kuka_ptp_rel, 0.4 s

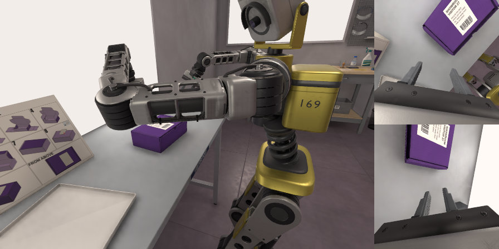R joints 104 68 -101 119 79 -61 -58, 477 -241 187, 49 20 -85, 78 33 53, 30. L joints 85 32 -67 86 89 -104 -10, 493 138 208, -1 -14 -99, -89 -44 7, 70. Torso joints 444. Base. Camera 10 643 438, 42 -82 -40, -90 -44 -3

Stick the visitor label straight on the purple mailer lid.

R: PTP_REL {A1 -0.04, A2 -0.04, A3 -0.04, A4 0.10, A5 -0.16, A6 0.02, A7 0.16}
L: PTP_REL {A1 0.12, A2 1.27, A3 0.16, A4 0.26, A5 0.56, A6 0.01, A7 -0.32}
